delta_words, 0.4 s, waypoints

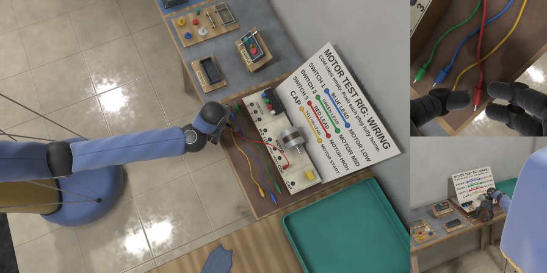R 61 1053 363, 15 97 19, -48 24 -85, 20, tips 0 -22 159, 15 20 160, -15 20 160. Base. Camera 1081, 0 96 29, 100 0 0

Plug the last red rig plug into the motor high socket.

R right 4 down 26 away 3 tipnear 11 tipleft 9 open 1t500500501i500500500m500500500 B500500500
